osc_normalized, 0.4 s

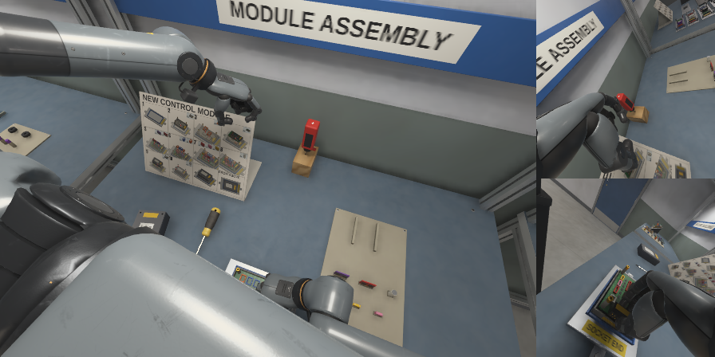R 196 65 916, -2 4 -100, -15 99 4, 16, tips 16 30 123, 25 62 125, 6 62 125, -14 43 56. L 487 329 1193, 0 0 -100, -76 65 0, 16, tips 18 -24 108, 26 -69 109, 6 -44 75, -13 -40 67. Base. Head 29 56. Camera 113 35 1619, 49 27 -83, 48 -88 0

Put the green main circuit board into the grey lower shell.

[-0.004, 0.000, -0.025, 0.000, 0.000, 0.000, 0.66, -0.016, -0.119, 0.036, 0.006, 0.071, 0.018, 0.000, 0.066, 0.026, 0.000, 0.000, 0.000, 0.000, 0.000, 0.000, 0.000, 0.000, 0.000, 0.66, 0.000, 0.000, 0.000, 0.000, 0.000, 0.000, 0.000, 0.000, 0.000, 0.000, 0.000, 0.000, 0.000, 0.000, 0.000, 0.000, 0.000]
